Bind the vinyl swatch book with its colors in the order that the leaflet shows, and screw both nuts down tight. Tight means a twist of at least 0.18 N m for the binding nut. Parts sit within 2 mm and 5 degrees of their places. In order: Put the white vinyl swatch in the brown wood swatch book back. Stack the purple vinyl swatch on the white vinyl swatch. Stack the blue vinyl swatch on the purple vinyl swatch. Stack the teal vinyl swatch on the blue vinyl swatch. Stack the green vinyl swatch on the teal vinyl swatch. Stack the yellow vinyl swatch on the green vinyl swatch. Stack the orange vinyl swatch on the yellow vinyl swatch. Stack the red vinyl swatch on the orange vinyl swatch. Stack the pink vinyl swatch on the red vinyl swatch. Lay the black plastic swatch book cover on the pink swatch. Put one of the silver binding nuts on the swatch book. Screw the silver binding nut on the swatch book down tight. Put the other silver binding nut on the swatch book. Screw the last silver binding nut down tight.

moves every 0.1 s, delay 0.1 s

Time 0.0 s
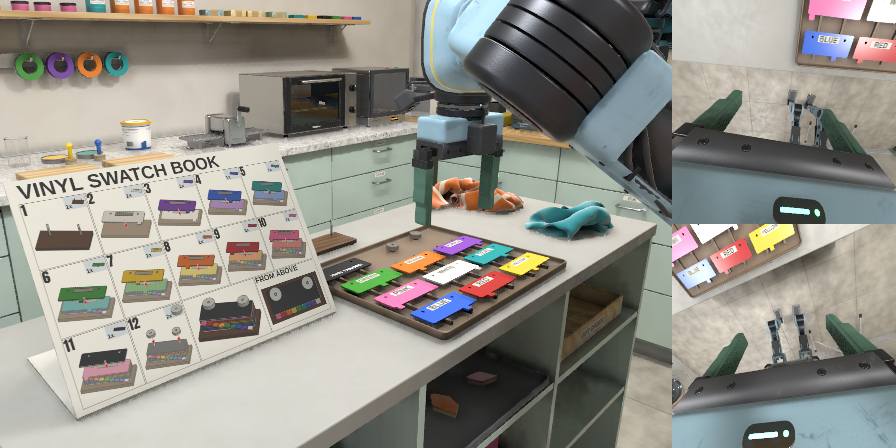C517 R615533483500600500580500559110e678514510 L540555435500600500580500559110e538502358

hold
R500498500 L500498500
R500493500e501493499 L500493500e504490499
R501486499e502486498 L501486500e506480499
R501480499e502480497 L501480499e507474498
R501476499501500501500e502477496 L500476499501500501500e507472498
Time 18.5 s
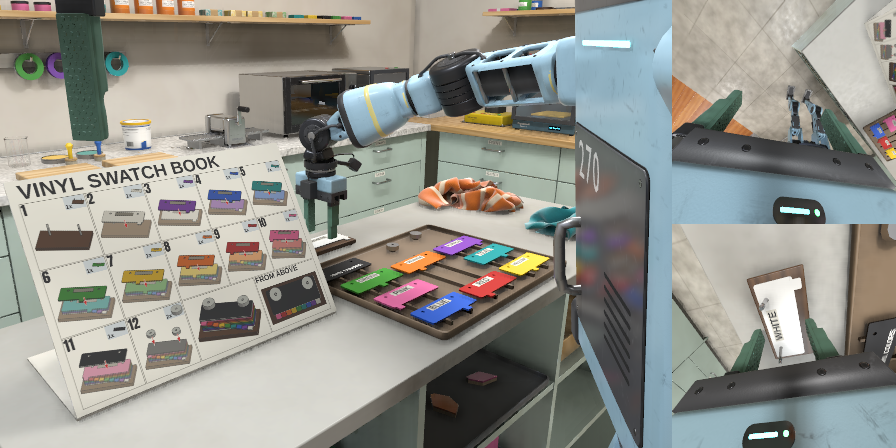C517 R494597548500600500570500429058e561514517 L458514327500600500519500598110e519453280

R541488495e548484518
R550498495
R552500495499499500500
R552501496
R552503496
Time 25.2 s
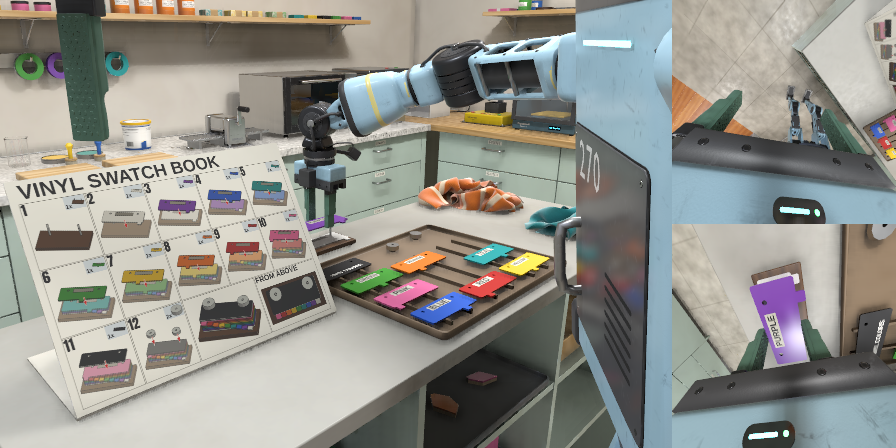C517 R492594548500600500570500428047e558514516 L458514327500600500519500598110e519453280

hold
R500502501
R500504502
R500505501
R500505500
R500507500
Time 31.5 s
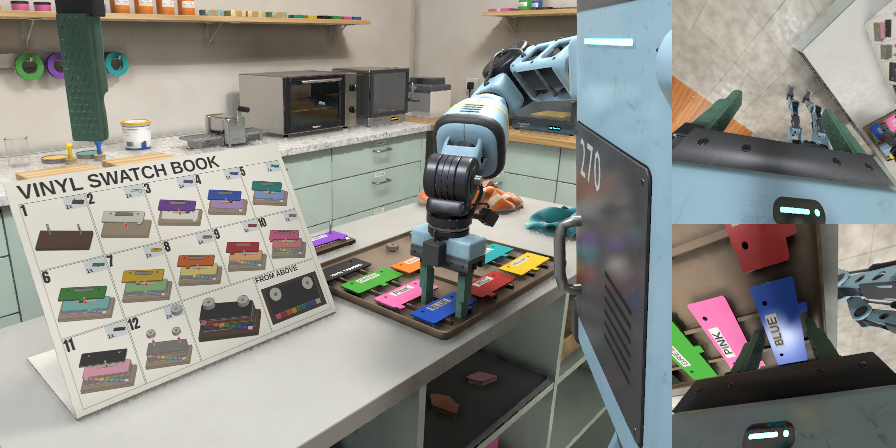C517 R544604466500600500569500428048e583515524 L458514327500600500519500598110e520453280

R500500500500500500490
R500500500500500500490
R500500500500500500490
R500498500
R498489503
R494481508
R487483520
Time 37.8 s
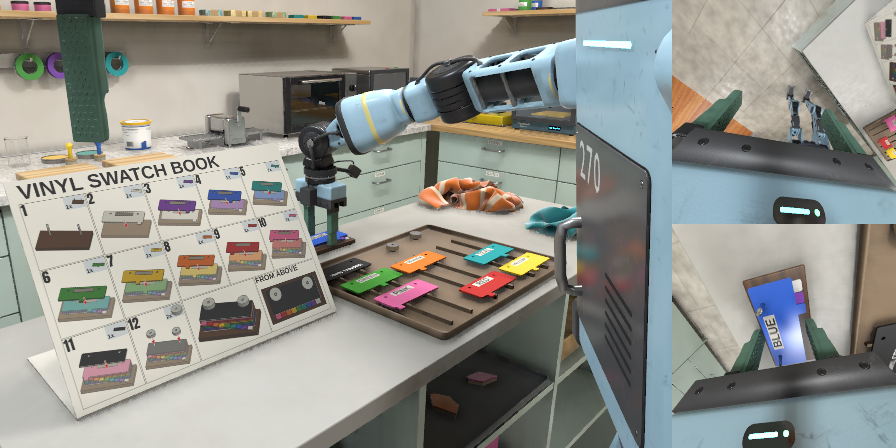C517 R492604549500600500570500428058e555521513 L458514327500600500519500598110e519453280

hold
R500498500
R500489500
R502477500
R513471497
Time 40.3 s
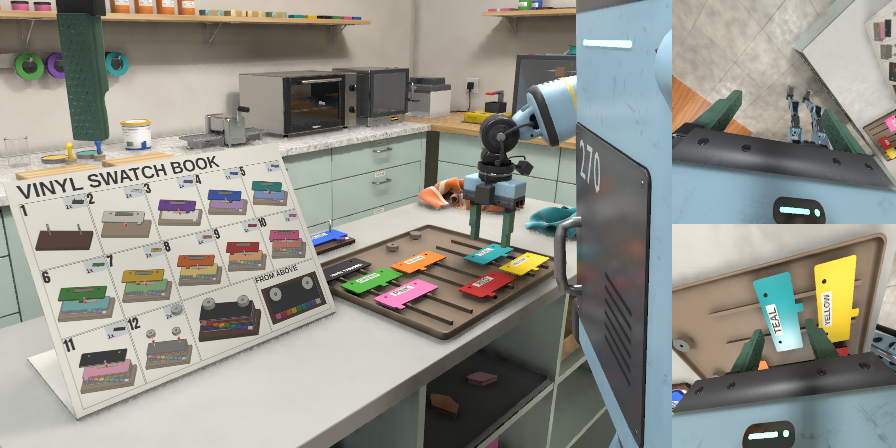C517 R578599527500600500572500430058e645510508 L458514327500600500519500598110e519453280

R500502500
hold
hold
hold
R498505500501499500500
R497509500
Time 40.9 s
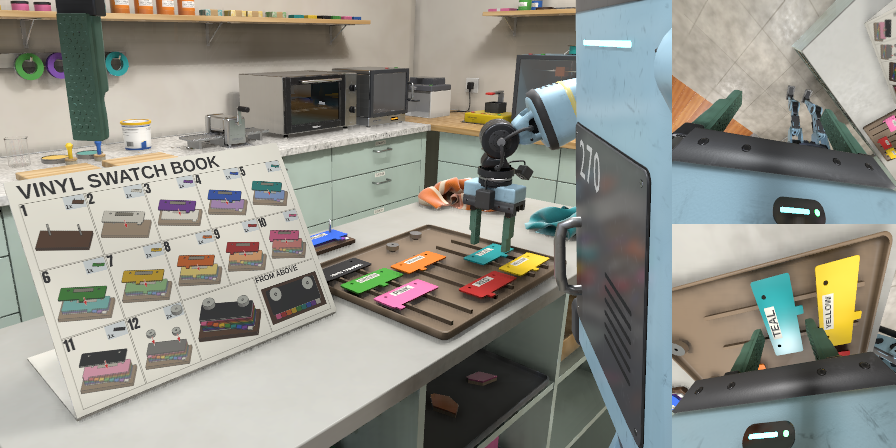C517 R578600527500600500572500430058e644510509 L458514327499600500519500598110e519453280

R498510500
R500509500
hold
R500501500
hold
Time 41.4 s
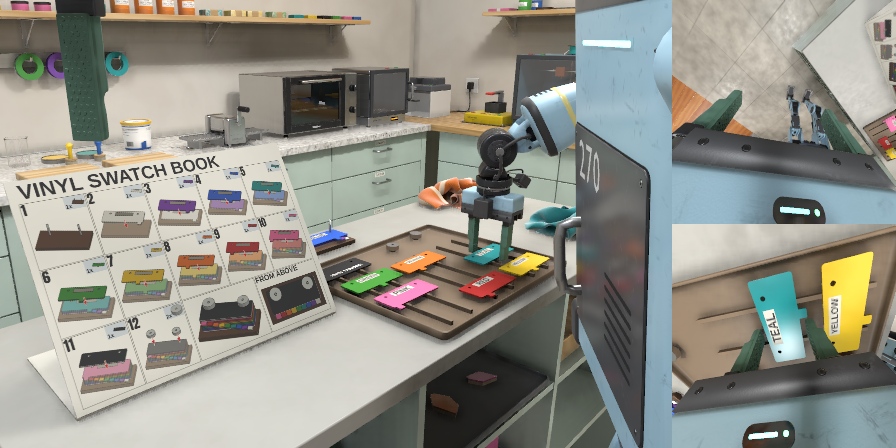C517 R577604527500600500572500431058e642510510 L458514327500600500519500598110e519453280

hold
R500500500500500500460
R500500500500500500460
R500500500500500500460
R500500500500500500460
R500500500500500500490
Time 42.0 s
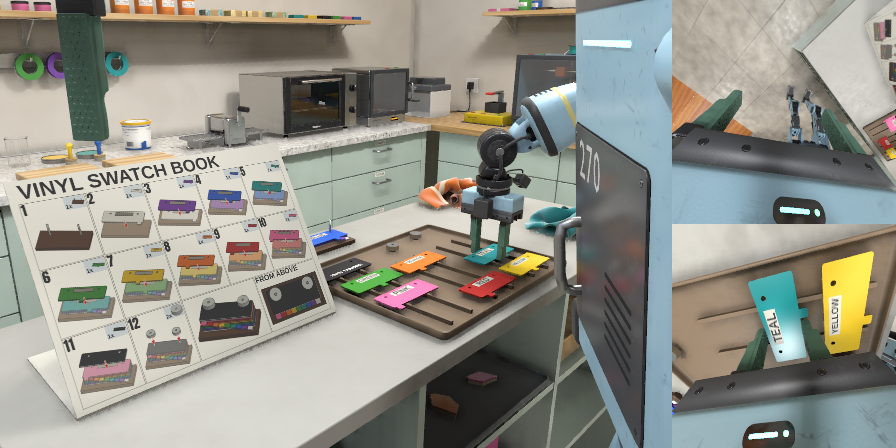C517 R577604527500600500572500431047e642510510 L458514327500600500519500598110e519453280

R500500500500500500490
R500500500500500500490
hold
R499494500e503503498
R496484500e506502496
R485479503
R469483508
R454487513
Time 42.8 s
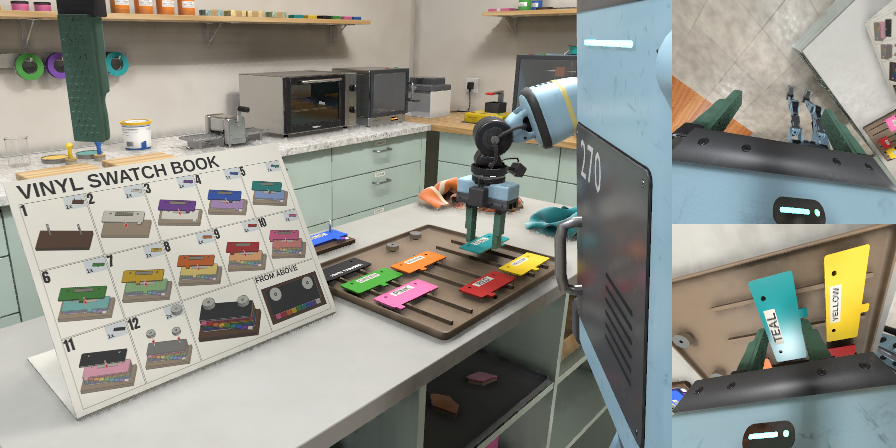C517 R570597528500600501572501431047e639510512 L459514327499600500519500598110e519453280

R449491515
R446493515500501500500
R445493516
R444493514
R445495510
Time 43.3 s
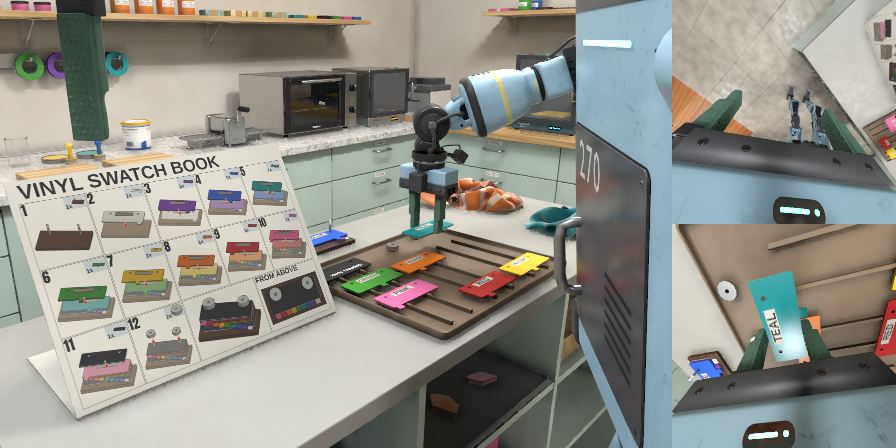C517 R540592537500600500572500430047e611510523 L458514327499600500519500598110e519453280

R446496509500501500500
R446496511e446497502
R446496513e444496498
R447495513e445497494
R451497512501501500500
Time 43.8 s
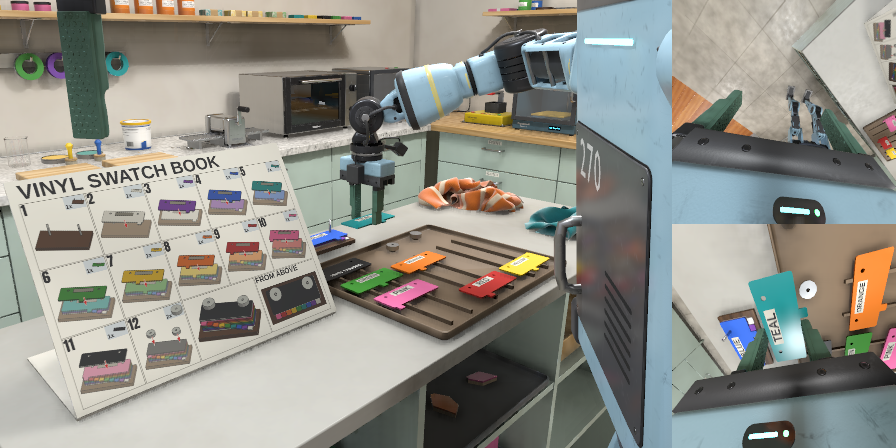C517 R511590543500600499571499430047e580509523 L458514327500600500519500598110e519453280

R456495513
R463496512
R471498510
R480503506
R490508502
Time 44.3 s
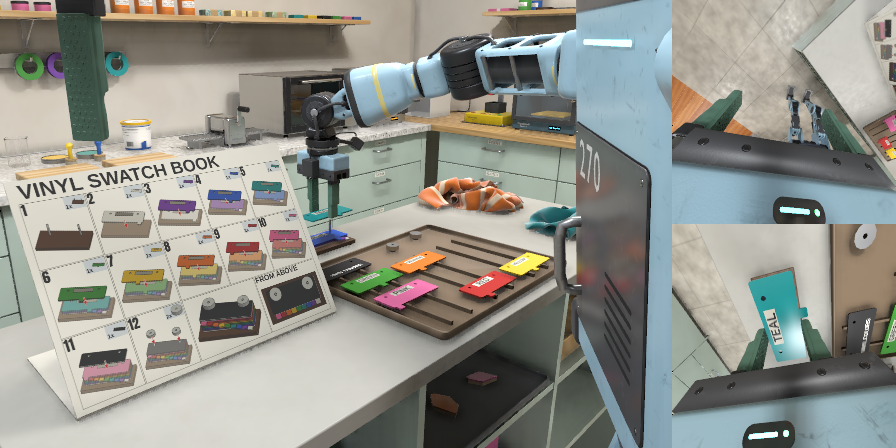C517 R492589548500600500570500429047e558512516 L458514327499600500519500598110e520453280

R497509501
hold
R501501500
hold
R500500500
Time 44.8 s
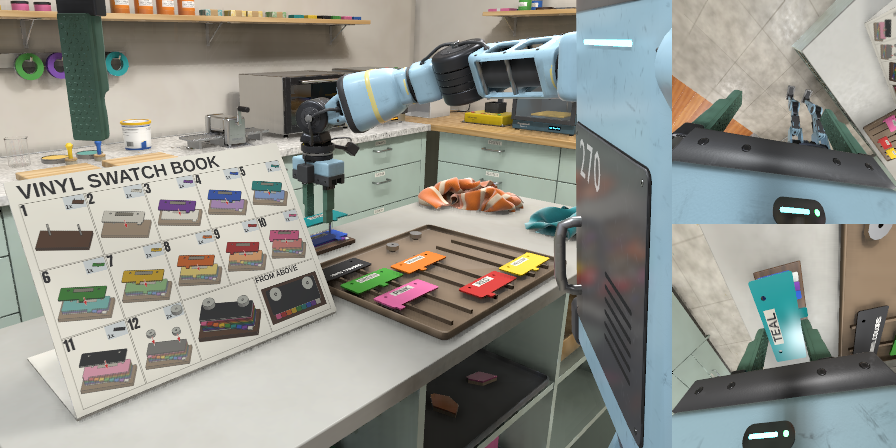C517 R491591548500600500570500429047e557513516 L458514327499600500519500598110e520453280

hold
hold
R500504500500501500500
R500507499
R500508499
R499506500
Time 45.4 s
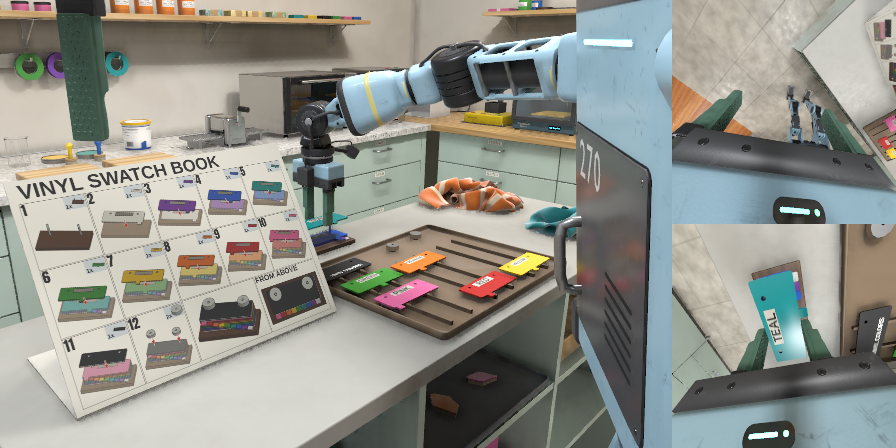C517 R491594548500600500570500428047e557515515 L458514327500600500519500598110e519453280

R500506500
R500506500
R500507500
R499508500
R500509500
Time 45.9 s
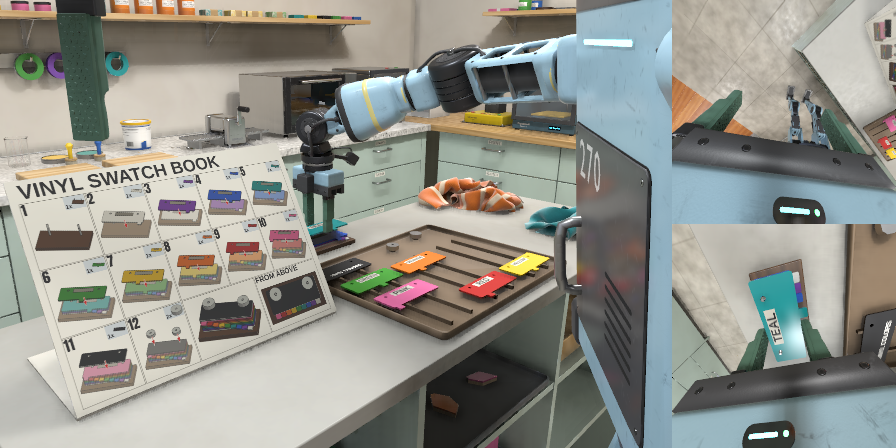C517 R491598548500600500570500428047e555517514 L458514327499600500519500598110e519453280

R500509500
R500509499
R501509499
R501507500
R500504500
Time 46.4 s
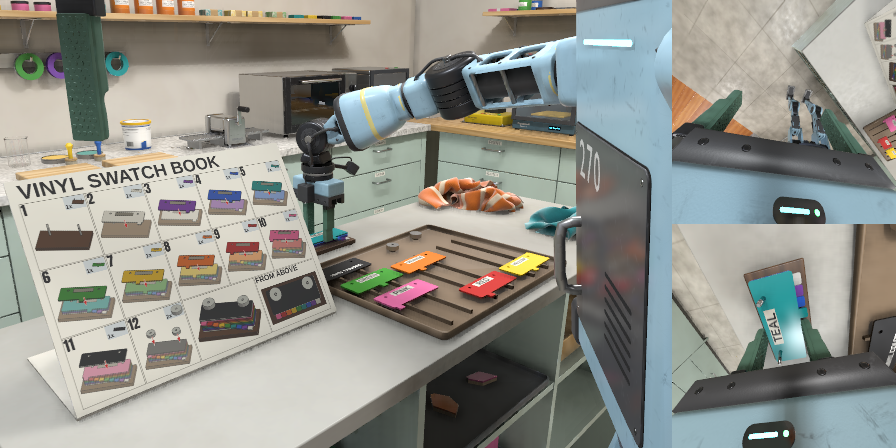C517 R491602548500600500570500428047e554519513 L458514327499600500519500598110e519453280

hold
hold
hold
R500502500500500500521
hold
hold
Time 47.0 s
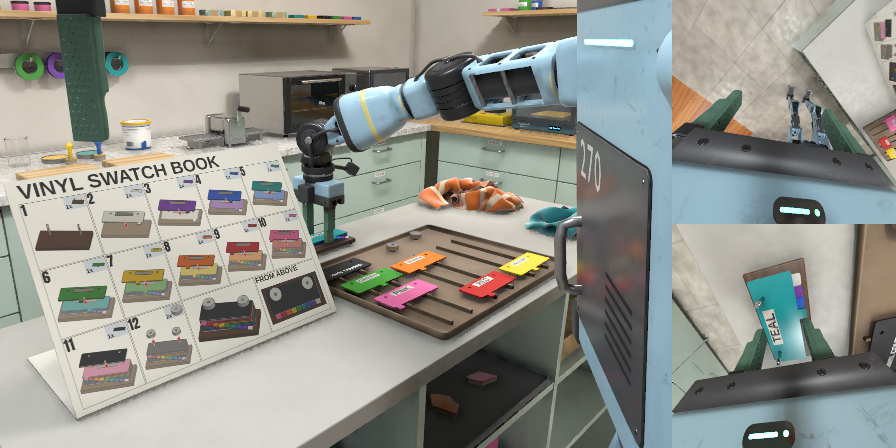C517 R491603548500600501570500428066e554520513 L458514327500600500519500598110e519453280

R500501500
hold
hold
R501494500
R501484501
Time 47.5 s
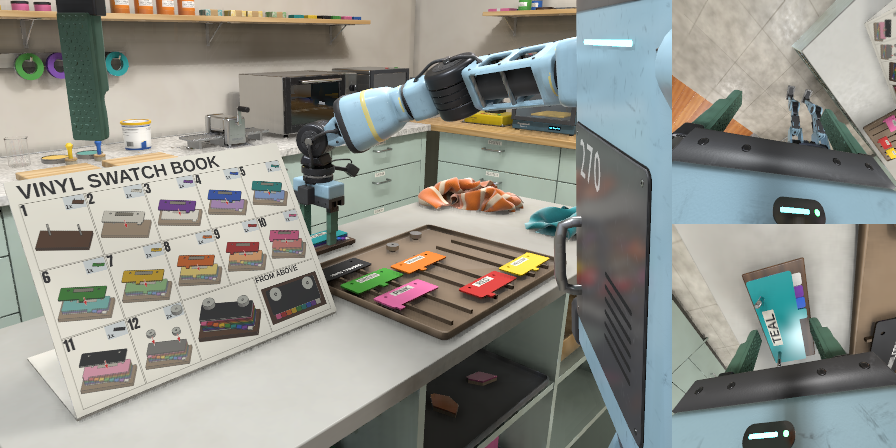C517 R491602548500600500570500428068e555519514 L458514327500600500519500598110e519453280

R503477496
R508474486
R516480475
R523491467
R527499462e533490512
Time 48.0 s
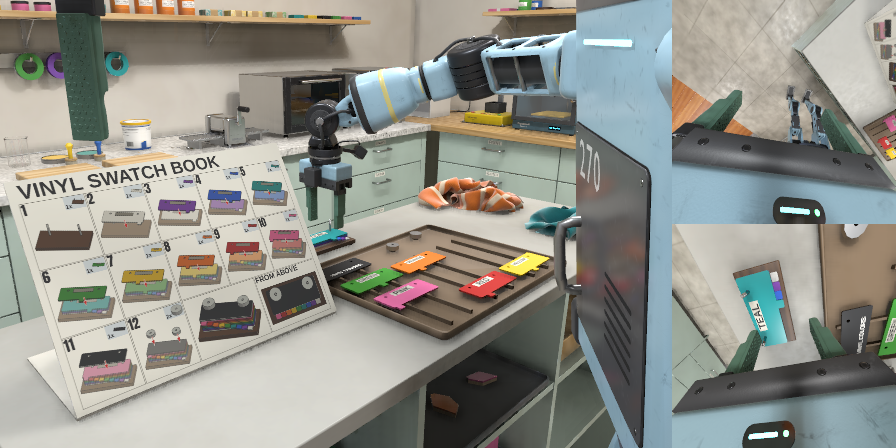C517 R498592538500600501570501428068e569511520 L458514327500600500519500598110e519453280

R527502459
R525503456
R522503455
R519503454499499500500
R516503454
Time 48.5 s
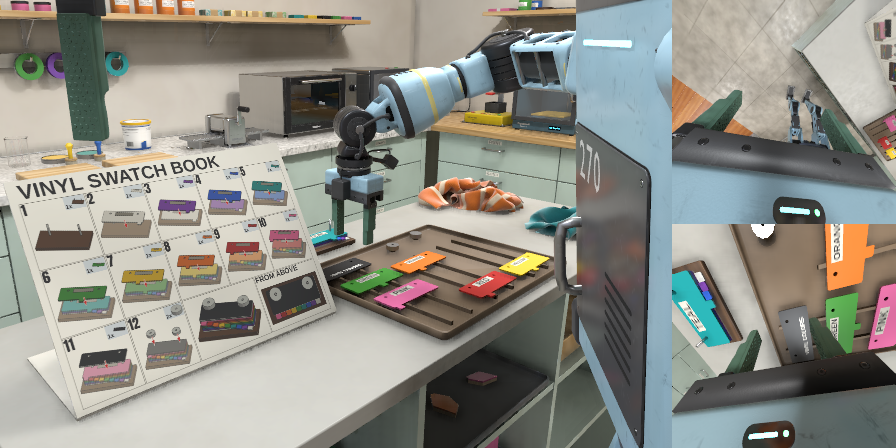C517 R511593514499600501570501429068e582509524 L458514327500600500519500598110e519453280

R514503456
R513504460
R511507467
R508511476e493500499
R505514486
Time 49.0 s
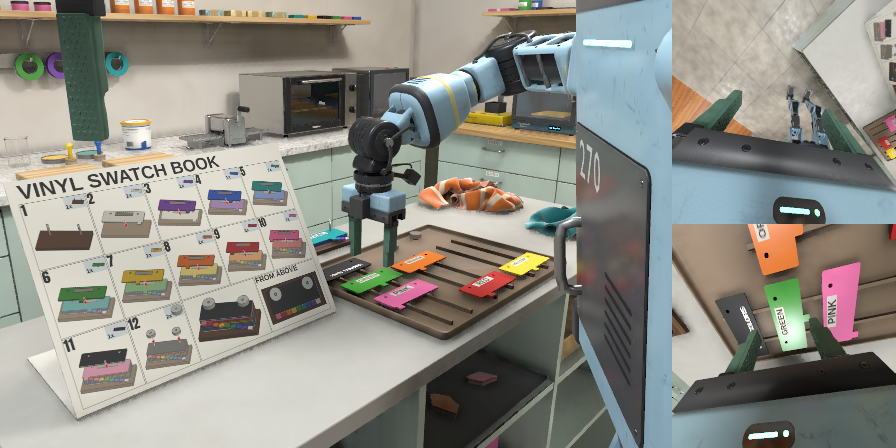C517 R517596494500600501570501429068e582510524 L458514327500600500519500598110e519453280

R502513494
R501510498
hold
hold
hold
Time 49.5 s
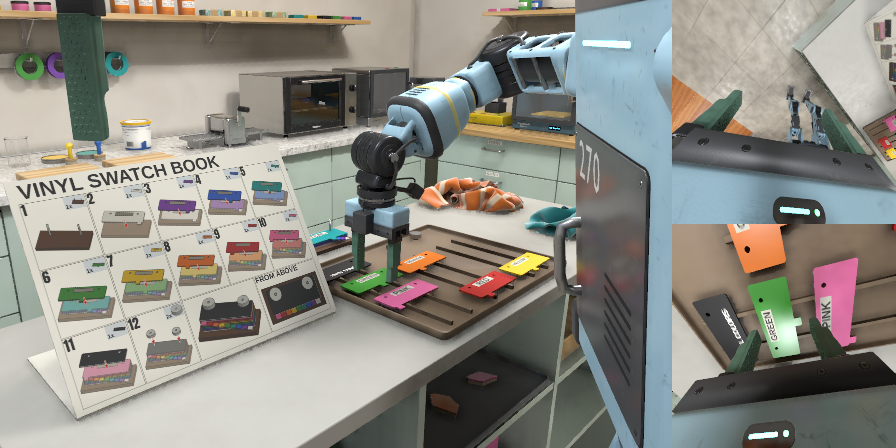C517 R518600493500600500570500429068e580511523 L458514327499600500519500598110e519453280

R500505502
R500509503500501500500
R500510501
R500508500
hold
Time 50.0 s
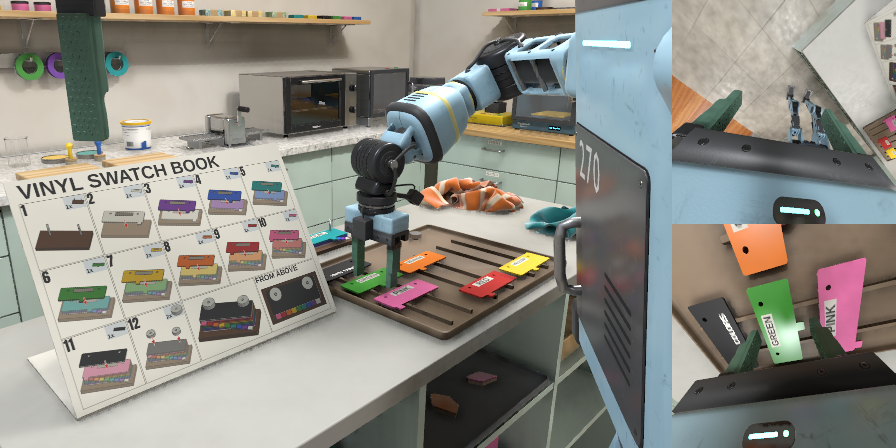C517 R518604493500600500570500428068e579512523 L458514327500600500519500598110e519453280

R500501499
hold
hold
R500500500500500500460
R500500500500500500460
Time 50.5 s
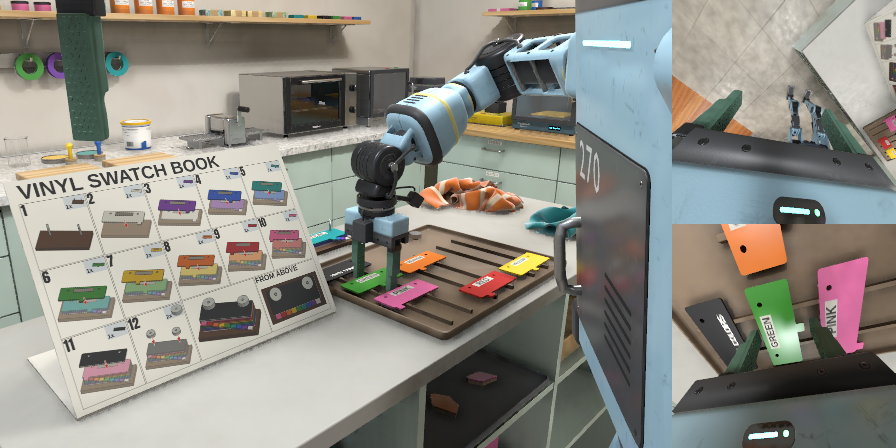C517 R518604493500600500570500428058e579512523 L458514327500600500519500598110e519453280

R500500500500500500460
R500500500500500500490
R500500500500500500490
R500500500500500500490
R500499501
R500489503
R498479507
R494481521
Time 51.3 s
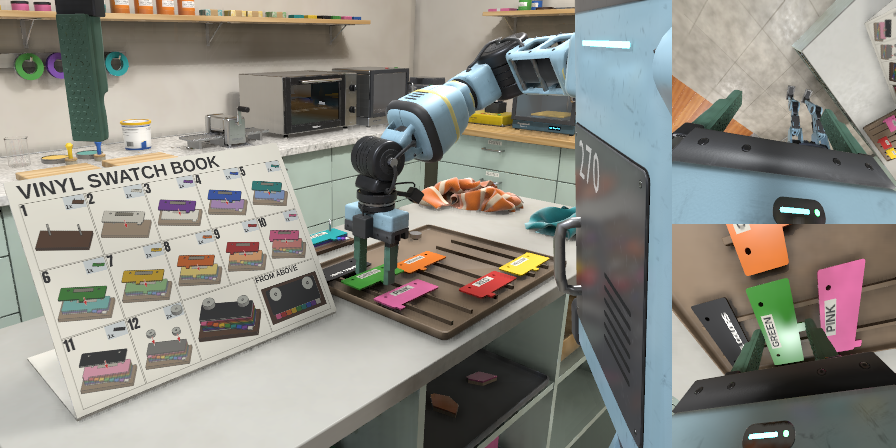C517 R517600495499600500570501428057e581511524 L458514327500600500519500598110e519453280

R490487535
R486491545
R483491549
R482491550e489495498
R481491549e485495497
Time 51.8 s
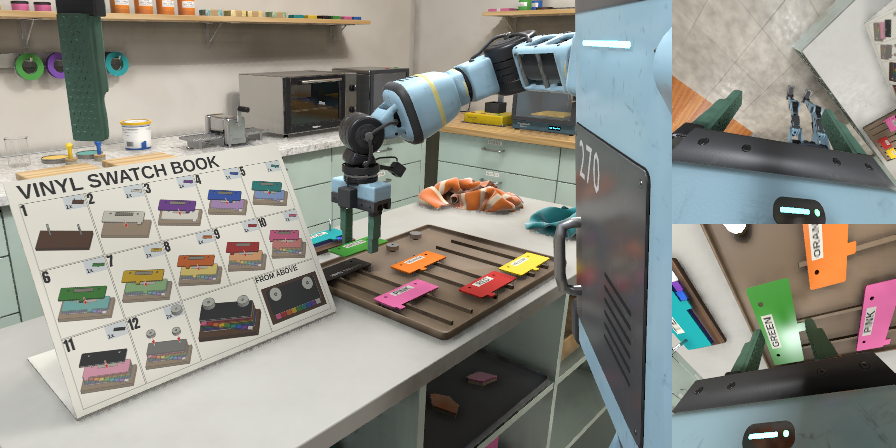C517 R510594518500600500570500428057e581509524 L458514327500600500519500598110e519453280

R478490548
R477491546
R475491541
R476494536
R480498528
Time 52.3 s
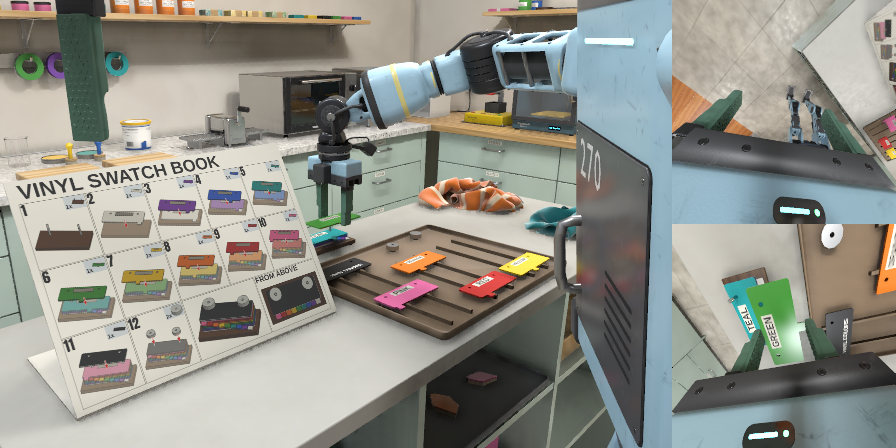C517 R497589542500600499570500428057e567510520 L458514327500600500519500598110e520453280

R485501521
R491505512
R497509504
R500507501
hold
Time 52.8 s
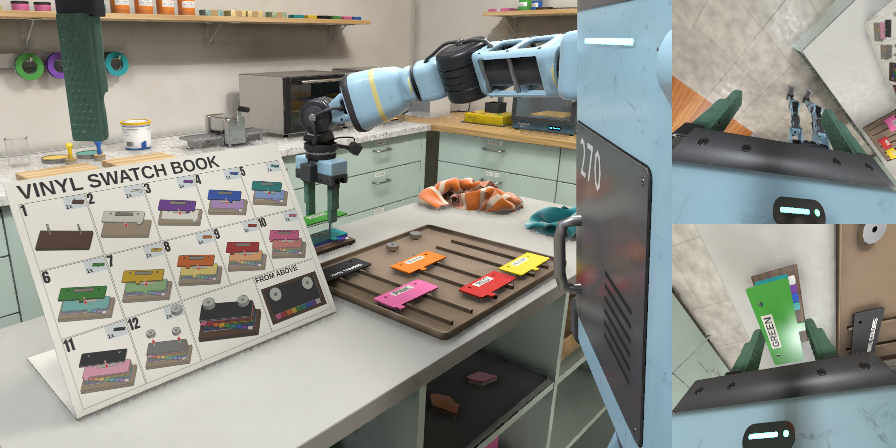C517 R493592548500600500570500428057e559513516 L458514327500600500519500598110e520453280

hold
R501501500
R501504500500499500500
R501505500
R501505500
R501504500
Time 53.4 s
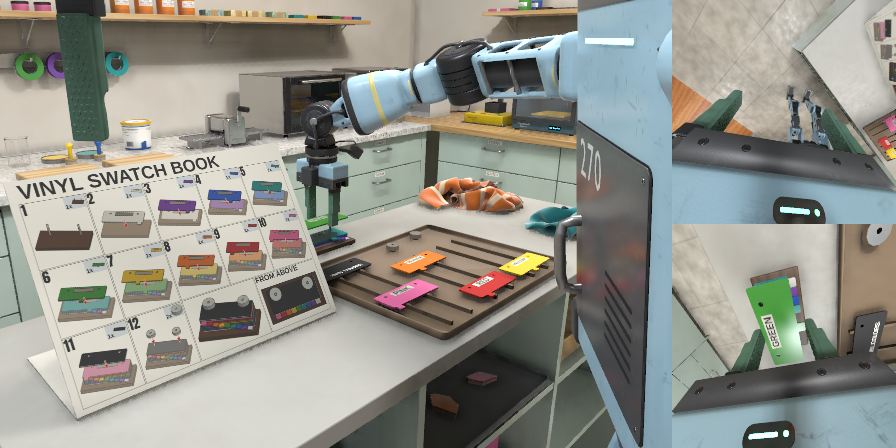C517 R493594548499600500570500429057e559514516 L458514327500600500519500598110e520453280

R501503500
R500502500
hold
hold
hold
R499501500
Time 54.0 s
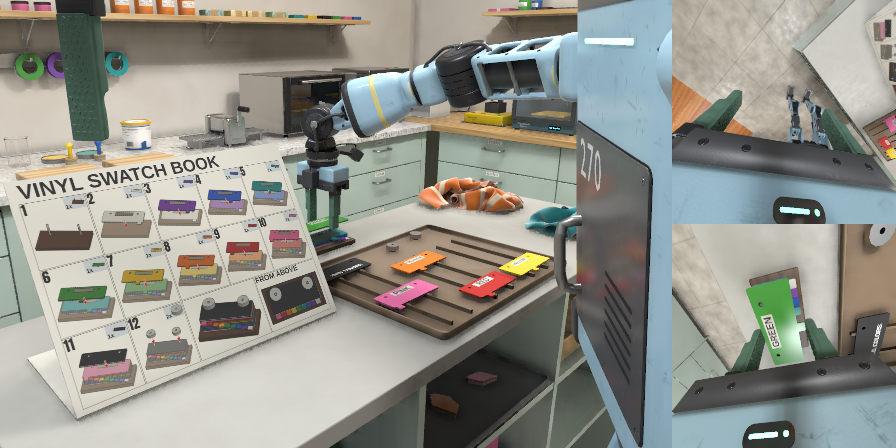C517 R493595548500600500570500429057e559514516 L458514327500600500519500598110e520453280

R499502500500501500500
R500505500
R500506500
R500507501
R501507501
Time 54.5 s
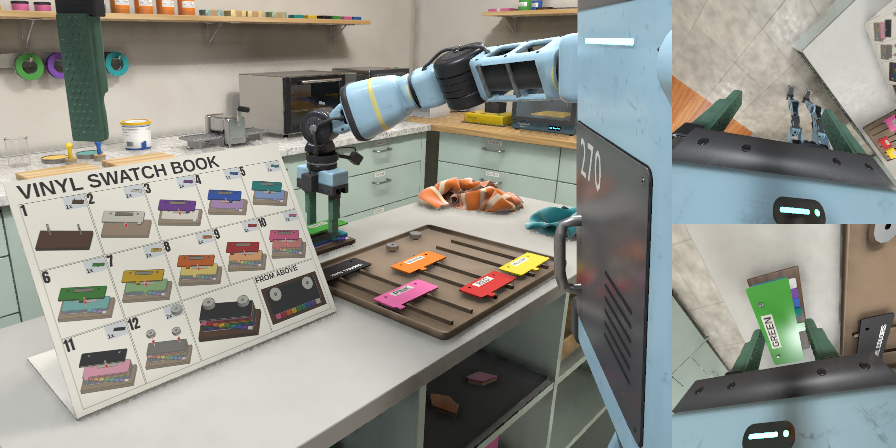C517 R493597548499600500570500428057e558516516 L458514327500600500519500598110e520453280

R501508500
R501508500
R501511500
R501514500
R501513500
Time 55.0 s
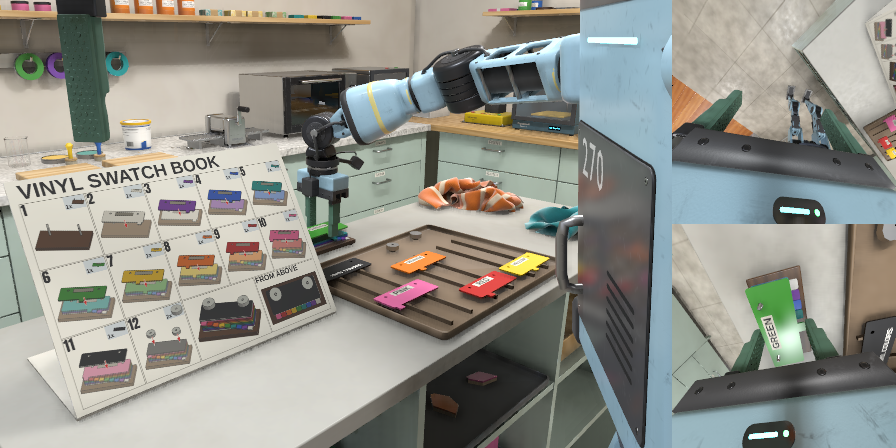C517 R493601548499600500570501428057e557518515 L458514327500600500519500598110e519453280

R500505500
R500503500
hold
hold
R500503500500500499514
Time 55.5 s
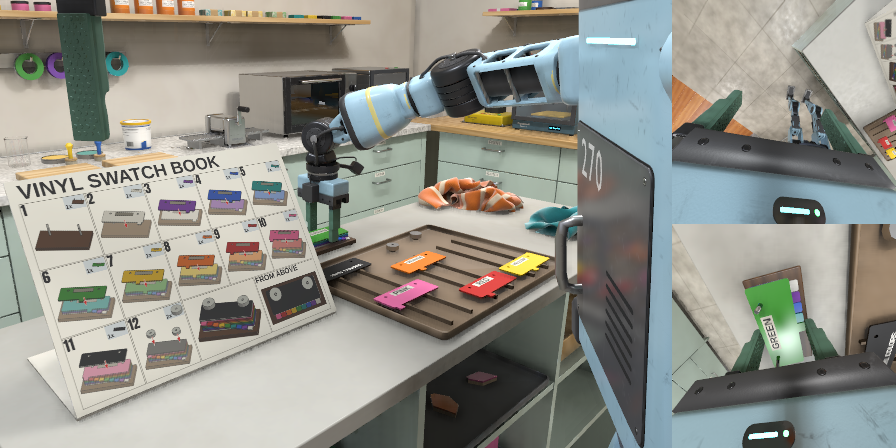C517 R493602548499600500570501428057e557518515 L458514327500600500519500598110e520453280

hold
R499503501499499499496
R499500501499500500500
R500496500
R500486500
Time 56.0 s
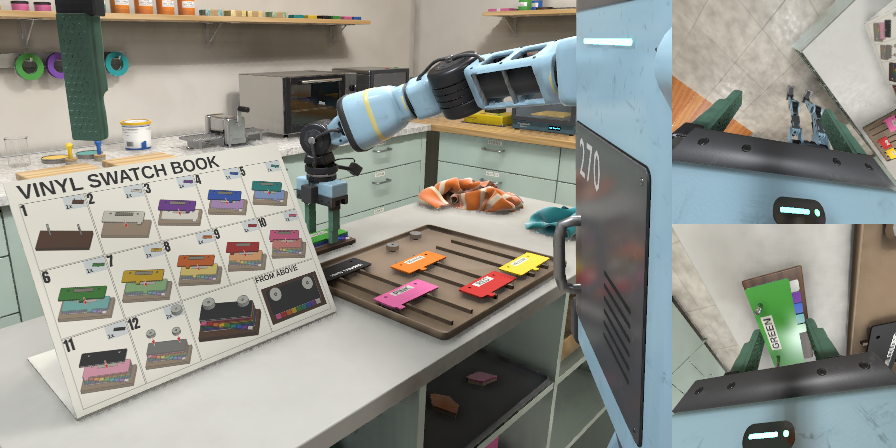C517 R493602548500600500570500428058e556519514 L458514327499600500519500598110e520453280

R502476499
R515473496
R530477491
R543487485500499500500
R550497482
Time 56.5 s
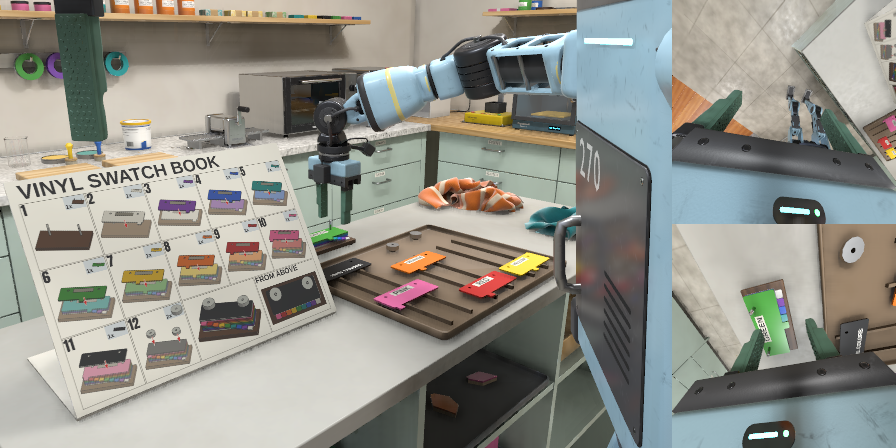C517 R505590545500600500570501429058e574510522 L458514327500600500519500598110e520453280

R551502482
R550503483
R551504483
R553504483
R554502481499499499500e555504493 Le500499500
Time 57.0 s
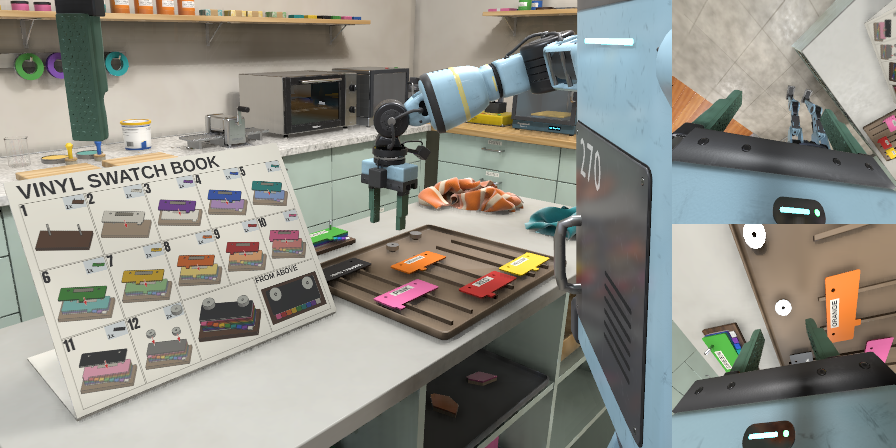C517 R533592535500600500570501429058e605510524 L458514327500600500519500598110e520453280

R553500480e555506489
R553501481500499500500
R552501484
R553504483
R550503483e547500474
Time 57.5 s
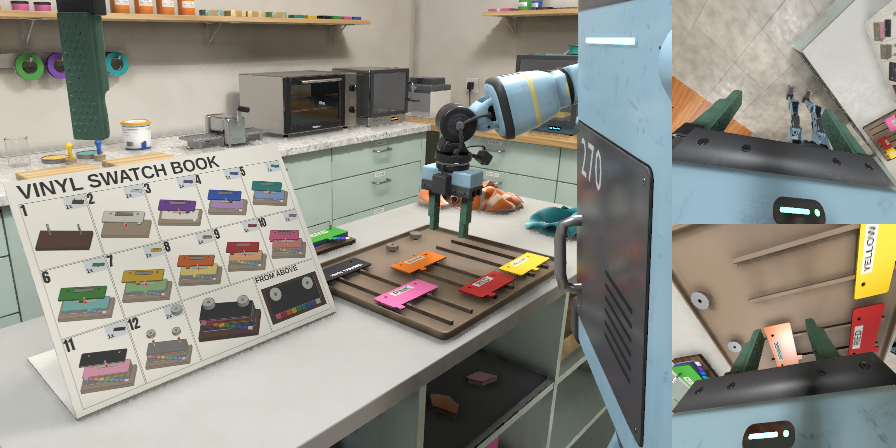C517 R562592525499600501571501430058e635511515 L458514327500600500519500598110e520453281

R550503484e545500470
R550503484499499499500e542496468
R545501485e537493468
R539502486e531492470
R531508490e522495477
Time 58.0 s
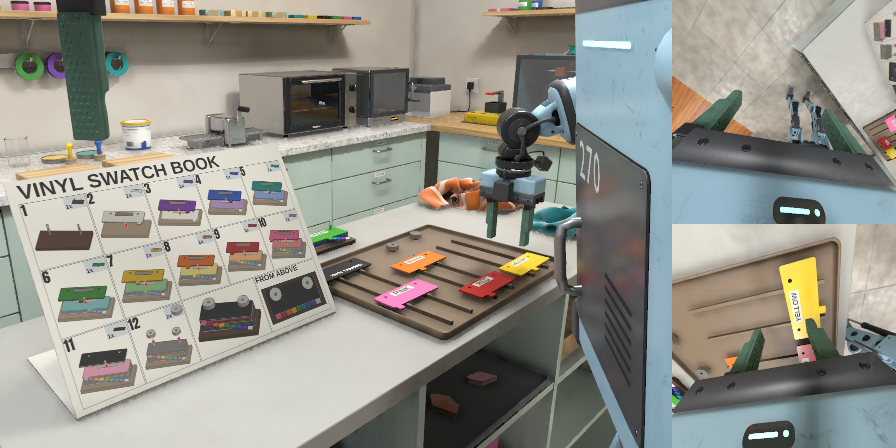C517 R588594516500600500572500430058e657509497 L458514327500600500519500598110e520453280

R522513494500500500500
R512514498
R504513500
R500508500
hold
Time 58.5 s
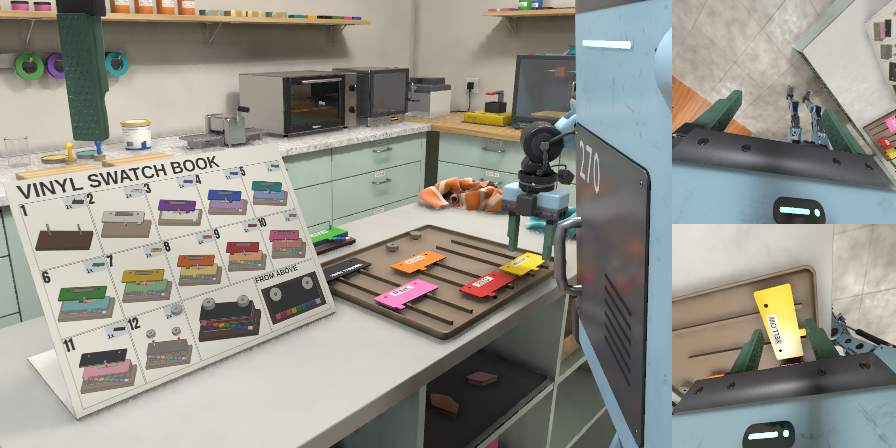C517 R594600515500600500572500430058e659509494 L458514327500600500519500598110e520453280

hold
R498502501
R497505502
R497507501
R498508499
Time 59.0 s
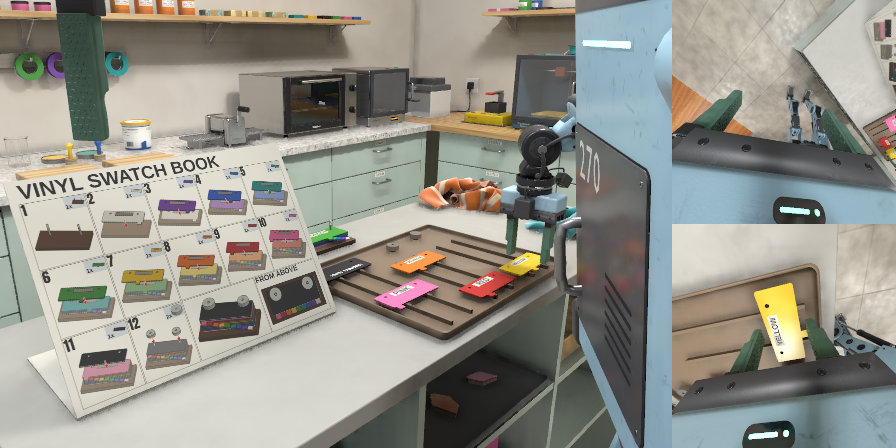C517 R593602515500600500572500430058e658510496 L458514327500600500519500598110e520453280

R500508499
R501507500e499505501
R500504500
hold
hold
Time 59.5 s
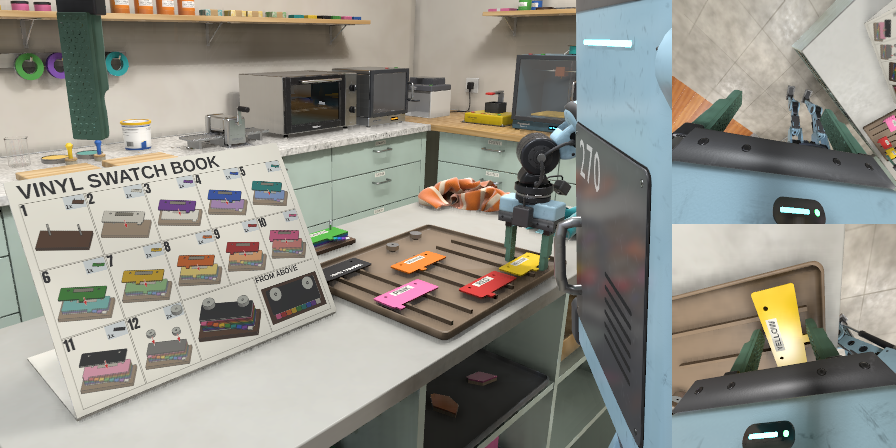C517 R593605515500600500572500430058e657511497 L458514327500600500519500598110e520453281

hold
R500500500500500500460
R500500500500500500460
R500500500500500500460
R500500500500500500490
R500500500500500500490
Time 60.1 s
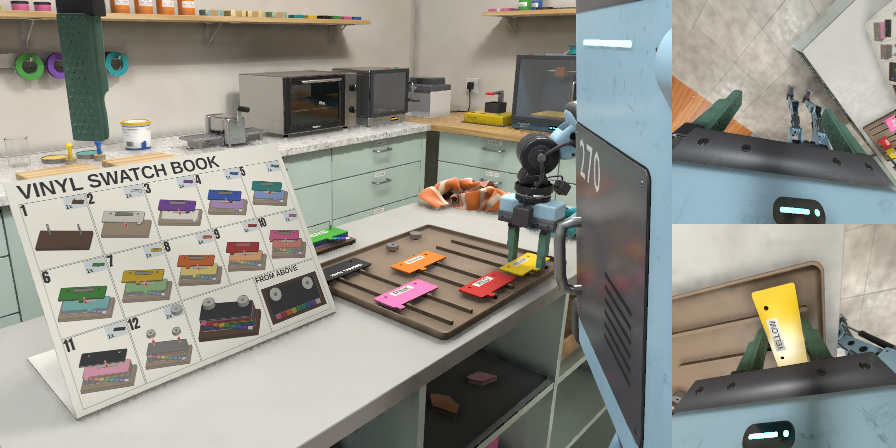C517 R593605515500600500572500430047e657511497 L458514327500600500519500598110e520453280

R500500500500500500490
R500499501
R498490502
R493482503
R479484507e490502511
R465489513e476507524
R455491517e466507531
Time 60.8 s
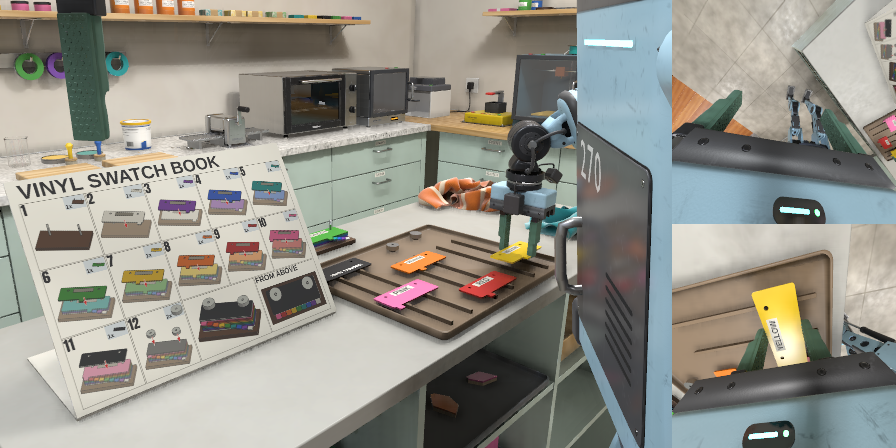C517 R584598518500600500572500430047e653511502 L459514327499600500519500598110e520453280

R451492518e460506532
R450492518e457504530
R450492519e456501527
R451494518e453499524
R451496517500501500500e454498520
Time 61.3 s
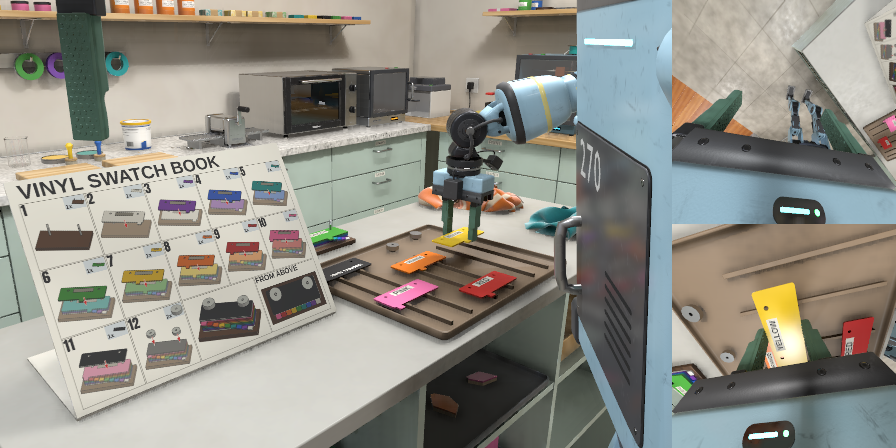C517 R557594528500600500572500430047e629513518 L458514327499600500519500598110e520453281

R452497517
R451495517
R451494516
R451496515
R450497515501501501500
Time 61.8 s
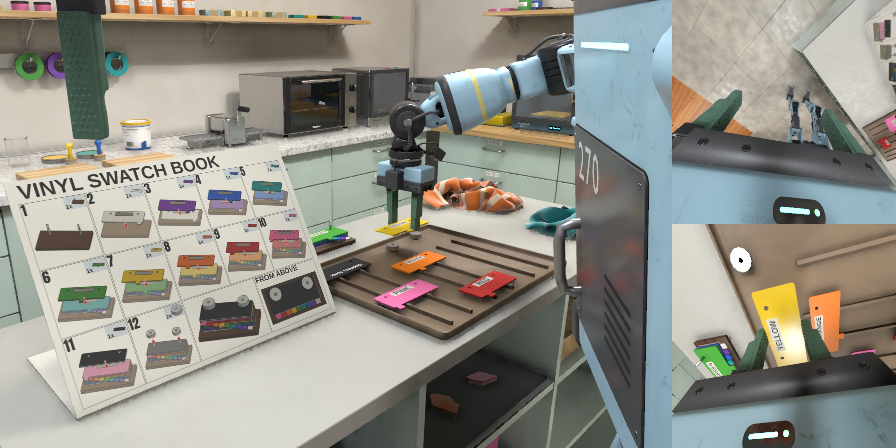C517 R530592537500600499571499430047e601510525 L458514327499600500519500598110e520453280

R451496516e446493500
R452495517
R453492517
R459495514
R464496512
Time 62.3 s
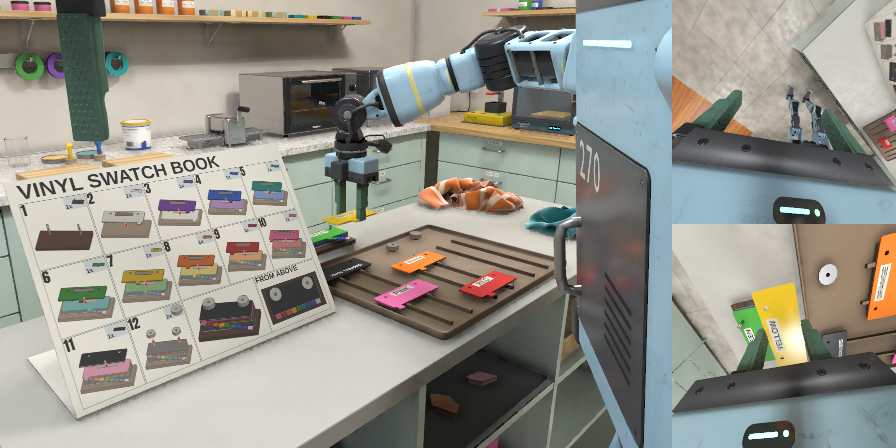C517 R504589546500600500571500429047e572508522 L458514327500600500519500598110e520453281

R471500511500501500500
R477504509
R486508506
R494509503
R499506501
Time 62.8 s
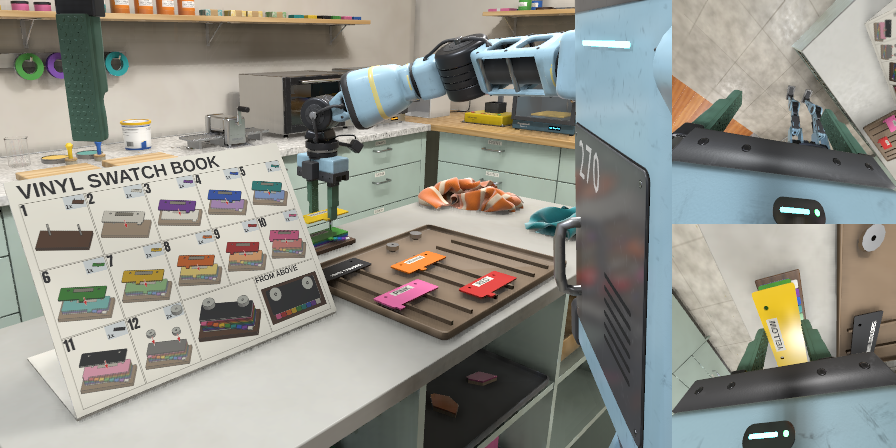C517 R493591550500600500570500429047e558512516 L458514327500600500519500598110e520453280

hold
hold
hold
R500504500
R500508500
R500508500
